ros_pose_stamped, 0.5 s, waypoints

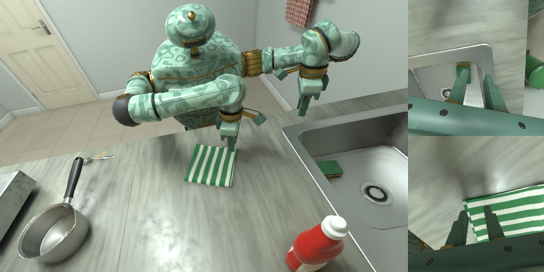R 511 64 850, -1 0 -100, 92 -38 0, 28. L 479 304 917, -1 1 -100, -92 39 1, 28. Camera 929 -21 1312, -72 -1 -69, 13 98 -14
right_pose: {position: {x: 0.5114, y: 0.0642, z: 0.8498}, orientation: {x: -0.832, y: -0.555, z: 0.004, w: 0.001}}
right_gripper: {position: 0.0280}
left_pose: {position: {x: 0.4787, y: 0.3038, z: 0.9171}, orientation: {x: 0.551, y: -0.834, z: -0.006, w: 0.002}}
left_gripper: {position: 0.0277}

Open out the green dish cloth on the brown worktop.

right_pose: {position: {x: 0.5148, y: 0.0631, z: 0.8141}, orientation: {x: -0.832, y: -0.555, z: 0.003, w: 0.001}}
left_pose: {position: {x: 0.4788, y: 0.3038, z: 0.9169}, orientation: {x: 0.551, y: -0.834, z: -0.007, w: 0.002}}
